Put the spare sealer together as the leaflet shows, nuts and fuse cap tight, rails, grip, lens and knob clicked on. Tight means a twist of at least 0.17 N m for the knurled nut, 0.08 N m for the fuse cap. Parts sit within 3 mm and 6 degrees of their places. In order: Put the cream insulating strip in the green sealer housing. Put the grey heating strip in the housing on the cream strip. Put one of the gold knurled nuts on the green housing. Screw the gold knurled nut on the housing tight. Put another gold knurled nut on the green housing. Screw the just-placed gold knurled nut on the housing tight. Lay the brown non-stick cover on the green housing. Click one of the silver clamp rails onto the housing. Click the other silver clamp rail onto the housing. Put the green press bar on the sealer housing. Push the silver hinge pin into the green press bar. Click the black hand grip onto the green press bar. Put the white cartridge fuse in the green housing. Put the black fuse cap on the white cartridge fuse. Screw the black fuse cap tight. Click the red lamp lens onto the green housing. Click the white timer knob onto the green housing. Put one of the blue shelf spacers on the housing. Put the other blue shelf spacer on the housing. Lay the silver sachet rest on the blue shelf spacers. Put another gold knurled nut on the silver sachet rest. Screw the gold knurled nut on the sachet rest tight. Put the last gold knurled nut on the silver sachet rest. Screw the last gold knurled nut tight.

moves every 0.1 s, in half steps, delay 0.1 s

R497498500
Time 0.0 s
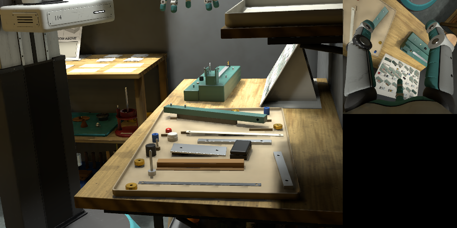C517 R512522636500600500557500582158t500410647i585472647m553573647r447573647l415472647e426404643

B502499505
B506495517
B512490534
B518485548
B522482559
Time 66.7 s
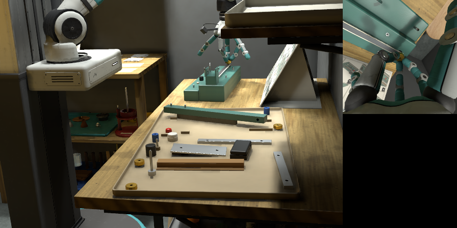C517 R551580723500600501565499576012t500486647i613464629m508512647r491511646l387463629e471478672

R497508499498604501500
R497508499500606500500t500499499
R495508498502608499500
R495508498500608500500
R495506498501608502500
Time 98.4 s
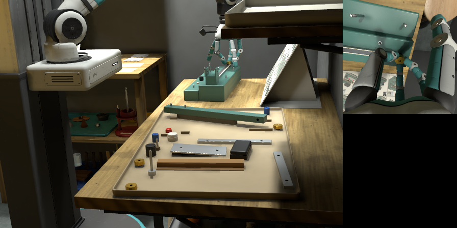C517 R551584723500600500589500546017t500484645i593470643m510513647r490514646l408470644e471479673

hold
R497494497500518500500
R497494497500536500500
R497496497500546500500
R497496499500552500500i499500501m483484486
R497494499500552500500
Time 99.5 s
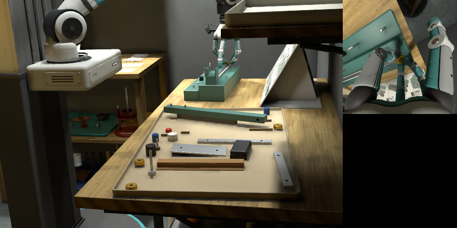C517 R551584722500600500598500480018t500484645i590471645m513512647r493515646l411471645e471479673

R497496499500530500500
R497494499500526500500
R497496499500522500500t501519488m479486485r508481488
R497496497500520500500
R497496497500516500500
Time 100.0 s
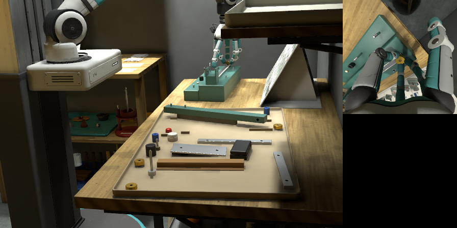C517 R551584723500600500590500457018t500484645i590471645m513512647r493515646l411471645e471479673

R497496497500512500500t501519488m478487485
hold
Rt501519488r508481488
Rt501519488m477487485r507481488
Rt502519488
Rt502519488
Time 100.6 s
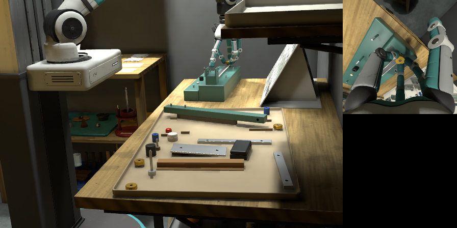C517 R551584723500600500587500451018t500484645i590471645m512512647r492515646l411471645e471479673

Rt502519488m477488485
Rt502519488
Rt502519488m476488484
Rt502519488
Rt502519488
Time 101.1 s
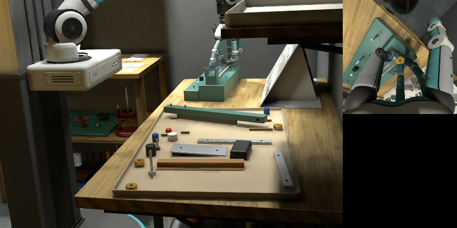C517 R551584723500600500587500451018t500484645i590471645m512512647r492515646l411471645e471479673

Rt502519488r507481488
R497496497500502500500t502519488
Rt502519488
Rt502519488m476488484
Rt502519488r507480488
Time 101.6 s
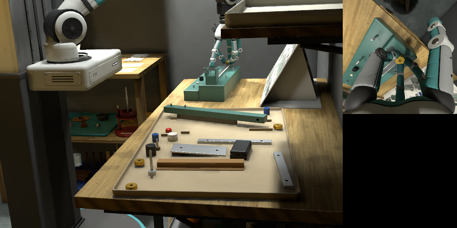C517 R551584723500600500587500451018t500484645i590471645m512513647r492515646l411471645e471479673

Rt502519488
Rt502519488
Rt502519488
Rt502514491m484487488r507486491
Rt501505498m493497497r502495498
Rt500499500m500501500r499500500
R497496497r499500500
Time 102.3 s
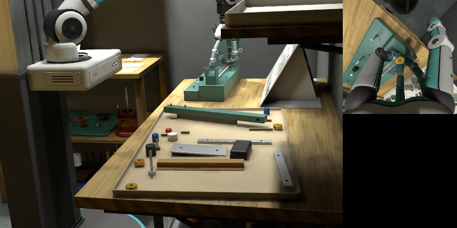C517 R551583723500600500587500451019t500483646i590471645m512513647r491515647l411471645e471479673

Rm499501500r499500500
Rt500500499m499501499r499500499
Rt500497499i502500499m500503499r498503499l498499499
Rt500493500i509497495m502507499r495505500l491497496
Rt500493501i513496492m502507499r496504500l487496493
Rt500496501i513496492m501505500l484495490
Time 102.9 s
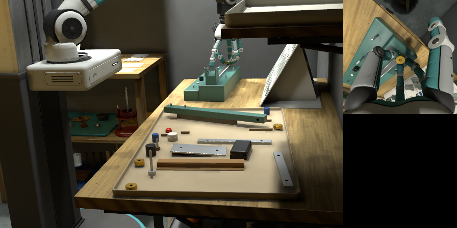C517 R551583722500600500587500450027t500479645i592470644m514517647r489518646l408470644e471479673

Ri512496491m500501500l488496491
Ri511496491l489496491
Ri509497493
Rl495498496
hold
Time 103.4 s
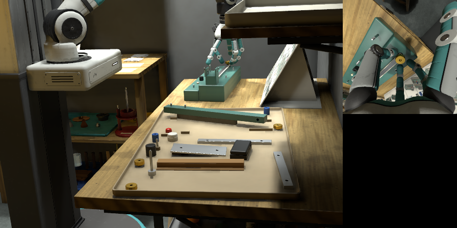C517 R551583722500600500587500450034t500475646i611464631m515520646r486520646l389464631e471479673

R497496499500496500500i501500499
R497496499500478500500
R497498499500458500500
R499498498500438500500
R499498498500424500500
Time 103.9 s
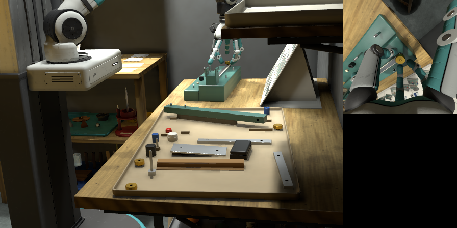C517 R551583722500600500594500465034t500475646i612464629m515520646r486520646l387463629e471479673

R497498499500418500500
R497498499500420500500
R497496499500434500500
R497496499500450500500
R497498499502472499500
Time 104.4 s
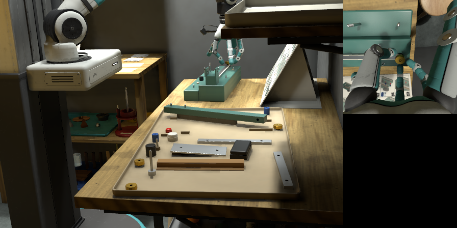C517 R551583722500600500592500539034t500475646i613464629m515520646r486520646l387463629e471479673

hold
hold
R499496498
Rt500501500m499499500r500499500
Rt500504500m498496500r502496500
hold
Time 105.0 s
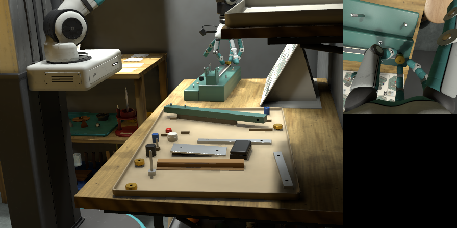C517 R551583722500600500589500546034t500475646i613464629m515520646r486520646l387463629e471479673

Rt500504500m497496500
Rt500504500m497496500r503496500
Rt500504500
Rt500504500m497496500r503496500
Rt500504500m500500499r500499500
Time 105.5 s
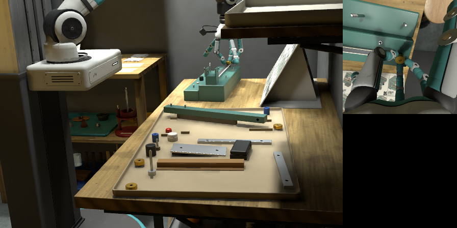C517 R551583722500600500589500546022t500481646i613464629m512515647r489515647l387463629e471479673

Rt500504498m497496498r503497498
Rt500512492i495501504m492490493r507490493l503501502
Rt500520486i494502505m488483488r512484488l506502505
Rt500521486i494502505m487483487r512483487l506502505
Rt500520487i494502505l506502505
Ri494502505r512484488l506502505
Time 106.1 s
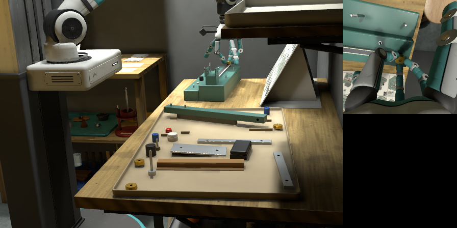C517 R551584722500600500589500546018t500484645i607465634m511514646r490514646l393465634e471479673

Ri494502504l506502505
Ri494502504m487484488l506502504
Ri494502504l506502504
R497496499500504500500i493502504l505502503
R497496499500518500500i493502504r513485488l505502503
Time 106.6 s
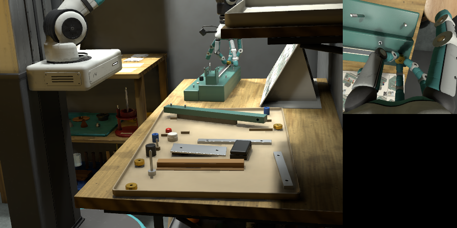C517 R551584722500600500589500546018t500484645i598468640m511514646r490513646l402468640e471479673

R497496499500534500500i493502504l505502503
R497496499500544500500i494502503l505501502
R497496499500550500500
R498496501500550500500m483486487r509483489l503501501
R498496501500548500500m481488488r507482490l503501501
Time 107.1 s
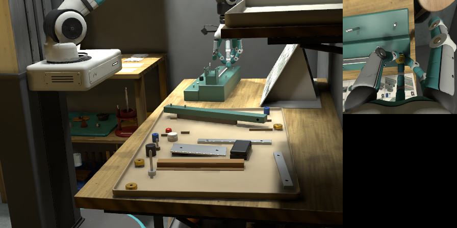C517 R551584722500600500599500511018t500484645i590471645m515511646r494516645l408470644e471479673

R498496501499544498500m479489488r505481490
R498496501499540498500
R498496501500536500500t501520487m478489487r504481489
R498496501502534499500
R500496500502530499500t501520487m477490487r504480489
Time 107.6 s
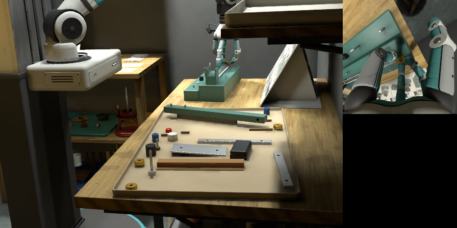C517 R551583722500600499597500477019t500484645i589471645m515511646r494516646l411471645e471479673

R498496494500526500500t501519488m480492489r506478488
R497496493500522500500
R495496493500518500500t501519488m481493489r506477487
R495496493498516501500t501519488m480493489
R495496493498512501500t501519488r504476487
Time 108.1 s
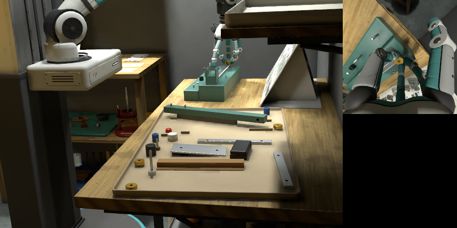C517 R551583723500600500589500454017t500485645i589471645m512510645r493517646l411471645e471479673

R495498493500506500500t501519488m483491489
Rt502519487m485490489r503476487
Rt502519488r502475487
Rt502519488
Rt502520488m485490490r501475487
Rt502520487m486490490
Rt502520487r500474486
Rt502520487
Rt502520487m487490491
Rt502520487r500473486
Rt502520487
Rt502520487r499473486
Rt502521486
Rt502521486m488491491r499472485
Rt502521486
Rt502521486m488491492r498472485
Rt502521486m489491492
Rt502520486
Rt502516491m492493495r501478489
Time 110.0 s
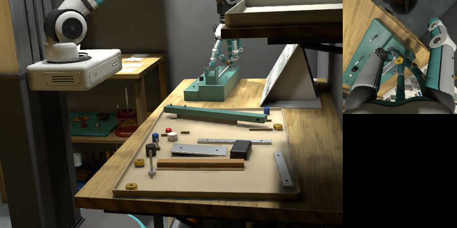C517 R551583723501600500587500451017t500483646i589471645m509512645r493516646l411471645e471479673

Rt501506497m497498498r501493497
Rt500499500m500501500r500501500
hold
Rr498500500
Rt500500499m499501499r498500500
Rt500497500i502500499m500503499r496502500l498500499
R497498497t500494500i509497495m502506499r493503500l491497496
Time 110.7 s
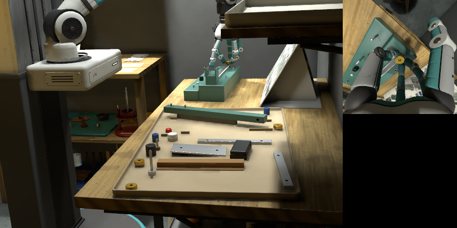C517 R551583723500600500587500451022t500481646i589471645m511515646r492518646l411471645e471479673

Rt500493501i513496492m503506500l487496493
Rt500496501i513496492r496501500l484495490
Ri512496492m502502501l487496491
Ri509497494m501500501l489496491
Ri507498494r499500500l493498494
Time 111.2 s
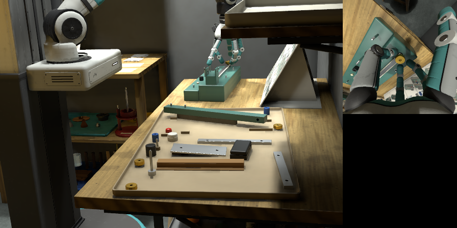C517 R551583722500600500587500451034t500475647i606465634m514521646r486520646l391465633e471479673

Ri506498495
hold
R497498499500498500500l496499496
R497498499500480500500
R497498499500456500500
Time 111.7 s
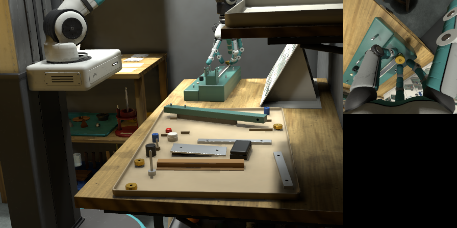C517 R551583722500600500590500456034t500475647i613464629m515520646r485520646l390465632e471479673

R497496499500436500500
R499496498500424500500
R499498498500418500500
R497498499500420500500
R497498499500434500500
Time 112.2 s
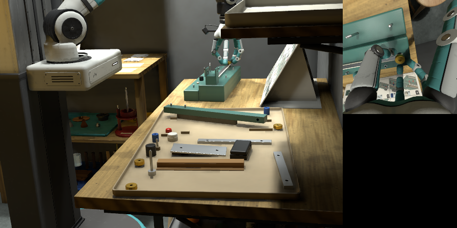C517 R551583722500600500597500524034t500475647i613463629m515520646r485520646l390465632e471479673

R497496499500452500500
R497498499500474500500
hold
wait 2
Rt500504500m498497500r501498500l497499497
Rt500505500m497496500r502496500
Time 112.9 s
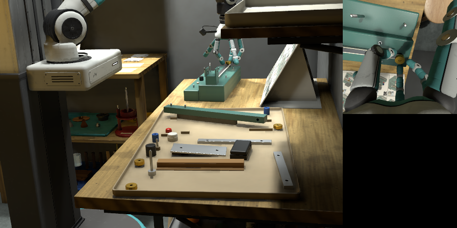C517 R551583723500600500589500546034t500475647i613463629m515520647r485520646l390465632e471479673

Rt500505500
Rt500505500m497496500r503496500
Rt500505500m497496500r503496500
Rt500505500m497496500
Rt500502499m499499499r501500499
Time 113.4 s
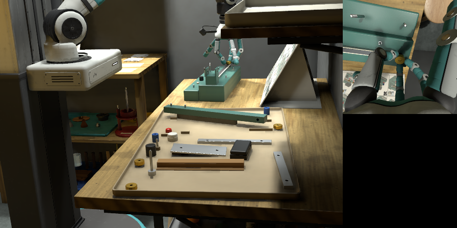C517 R551583723500600500589500546022t500482647i613463629m511515647r488516647l390465632e471479673

Rt500510494i498501502m495493495r505494495l499499499
R499498498t500518488i494502505m491487490r510487491l502500501
Rt500523485m488483487r512483488l505501504
Ri494502505l507502505
Ri494502505m489484489l506502505
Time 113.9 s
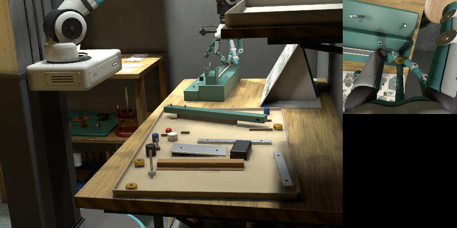C517 R551584723500600500589500545019t500484646i608465634m510514646r489515646l393465634e471480673

Ri494502505l506502505
Ri494502504l506502504
Ri494502504l505502504
R499494498500508500500i493502504l503501502
R499494498500526500500i493502504l503501502
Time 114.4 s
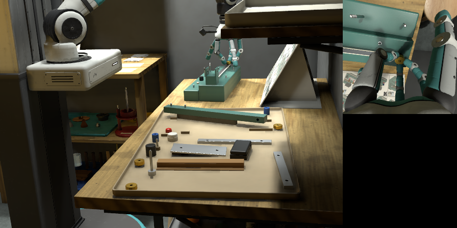C517 R551584723500600500590501543018t500484646i598468640m510514646r489515646l401468640e472480673

R499496498499540498500i494502504l500500499
R499494498501548497500i495502503
R497494499502550499500i496501502m486486489r509484490
R497496499500548500500i499500500m484487489r507483490
R499496498500544500500i499500500
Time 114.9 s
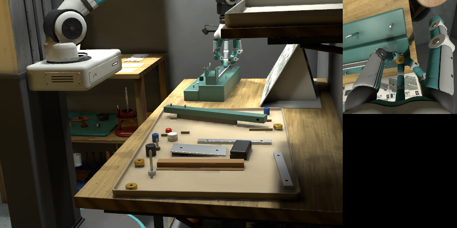C517 R551584722500600500600500502018t500484646i591470645m514511646r493516645l405469643e471479673

R499494498500540500500i499500500m481489488r505482490
R499496498500538500500
R500496500501534497500t501521486i498501501m479491488r503481490
R500496500501530497500
R498496494500528500500t501521486m480494489r503479489
